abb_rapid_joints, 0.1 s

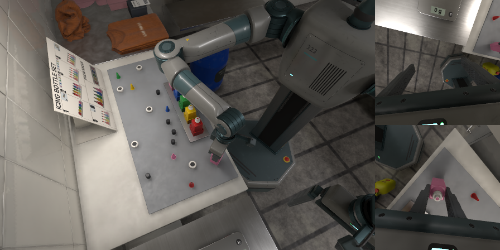R joints 81 27 -88 115 -98 91 -17, 516 -71 91, 0 1 -100, 97 24 0, 39. L joints 89 46 -63 110 -82 115 -114, 551 263 296, 0 0 -100, 0 -100 0, 128. Torso joints 710. Base. Camera 826 55 876, -35 -35 -87, -73 69 2
T_ROB_R: MoveAbsJ [81.3,27.4,-87.6,114.6,-97.8,91.4,-16.9], vmax, fine, tool0;
T_ROB_R: g_MoveTo 39.5;
T_ROB_L: MoveAbsJ [88.7,45.7,-63.0,109.7,-81.7,114.7,-114.4], vmax, fine, tool0;
T_ROB_L: g_MoveTo 128.0;
Set_torso [709.9];
Set_base [0.0,0.0,0.0];

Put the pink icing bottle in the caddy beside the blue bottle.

T_ROB_R: MoveAbsJ [87.2,28.5,-85.2,116.5,-90.9,94.3,-15.5], vmax, fine, tool0;
T_ROB_R: g_MoveTo 31.4;
T_ROB_L: MoveAbsJ [88.8,45.7,-63.0,109.7,-81.6,114.8,-114.3], vmax, fine, tool0;
Set_torso [708.5];
Set_base [0.1,-0.1,0.0];
